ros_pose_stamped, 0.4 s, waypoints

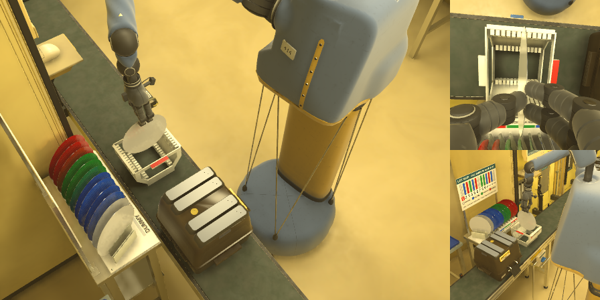R 561 -388 320, 2 10 -99, 18 98 10, 0, tips 0 -9 176, 15 9 177, -15 9 177. Base. Camera 1188 581 1811, -41 -36 -84, -68 73 2
pose: {position: {x: 0.5615, y: -0.3879, z: 0.3199}, orientation: {x: 0.091, y: 0.995, z: 0.051, w: 0.007}}
gripper: {position: 0.0000}
thumb: {thumb_x: 0.0000, thumb_y: -0.0088, thumb_z: 0.1756}
index: {index_x: 0.0152, index_y: 0.0088, index_z: 0.1775}
middle: {middle_x: -0.0152, middle_y: 0.0089, middle_z: 0.1775}
base: {forward: 0.0000, left: 0.0000, turn_left: 0.000}

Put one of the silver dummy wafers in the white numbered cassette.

pose: {position: {x: 0.5645, y: -0.3857, z: 0.2752}, orientation: {x: 0.094, y: 0.994, z: 0.049, w: 0.007}}
thumb: {thumb_x: 0.0000, thumb_y: 0.0063, thumb_z: 0.1679}
index: {index_x: 0.0152, index_y: -0.0029, index_z: 0.1722}
middle: {middle_x: -0.0152, middle_y: -0.0029, middle_z: 0.1723}
